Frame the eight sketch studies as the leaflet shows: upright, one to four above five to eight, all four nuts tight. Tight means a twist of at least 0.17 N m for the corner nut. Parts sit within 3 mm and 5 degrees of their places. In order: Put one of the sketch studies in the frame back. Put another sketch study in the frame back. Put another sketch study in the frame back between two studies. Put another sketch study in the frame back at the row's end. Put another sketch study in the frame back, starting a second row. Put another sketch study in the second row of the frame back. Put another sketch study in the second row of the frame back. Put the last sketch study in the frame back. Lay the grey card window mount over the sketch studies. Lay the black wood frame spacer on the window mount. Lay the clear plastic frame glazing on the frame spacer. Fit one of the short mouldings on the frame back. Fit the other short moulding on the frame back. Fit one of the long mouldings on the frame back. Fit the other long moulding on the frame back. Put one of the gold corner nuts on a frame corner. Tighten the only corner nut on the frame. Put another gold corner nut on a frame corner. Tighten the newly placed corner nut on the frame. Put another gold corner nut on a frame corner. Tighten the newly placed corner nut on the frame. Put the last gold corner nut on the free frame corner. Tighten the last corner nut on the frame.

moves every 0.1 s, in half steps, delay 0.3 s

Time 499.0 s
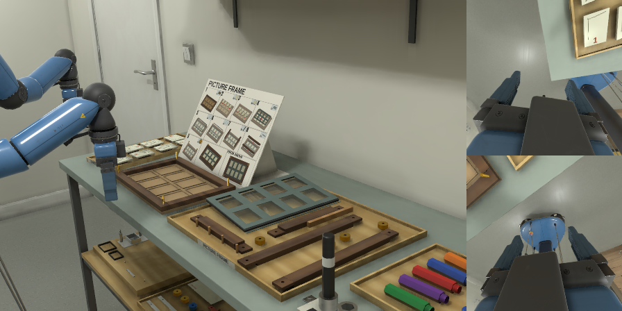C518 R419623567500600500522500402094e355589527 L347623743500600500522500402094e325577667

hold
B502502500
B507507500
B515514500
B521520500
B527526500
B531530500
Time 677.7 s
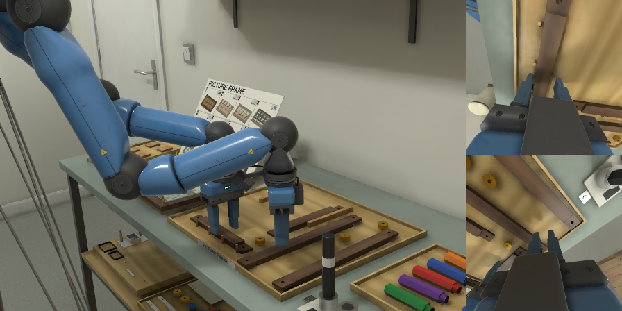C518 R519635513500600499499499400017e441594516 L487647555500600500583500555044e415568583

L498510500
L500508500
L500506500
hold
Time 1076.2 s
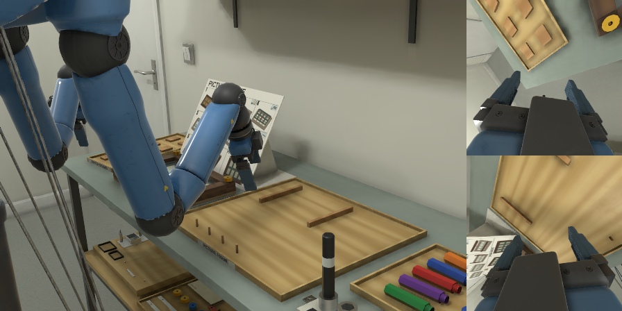C518 R508621579522592532484536408094e458610505 L374621692501592539486539409094e372606600

R500500500
hold
hold
hold
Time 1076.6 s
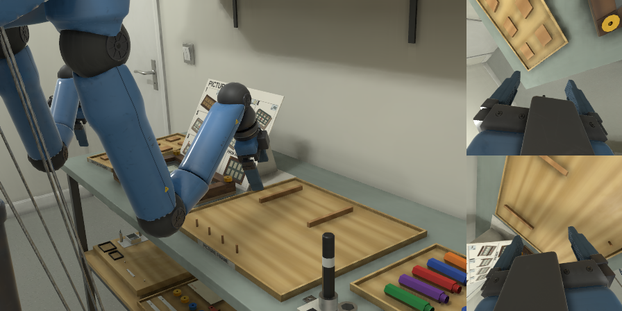C518 R511620578524591533482537409094e459610504 L374621692501592539486539409094e372606600

hold
hold
hold
hold
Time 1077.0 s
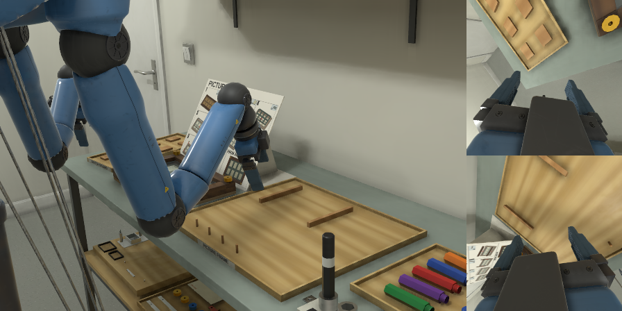C518 R511620578524591533482537409094e459610504 L374621692501592539486539409094e372606600

hold
hold
hold
hold
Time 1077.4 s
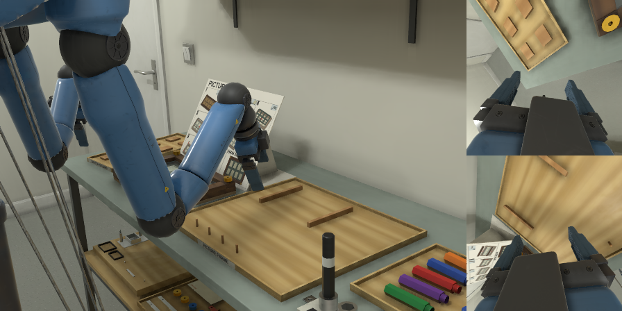C518 R511620578524591533483537409094e459610504 L374621692501592539486539409094e372606600

done
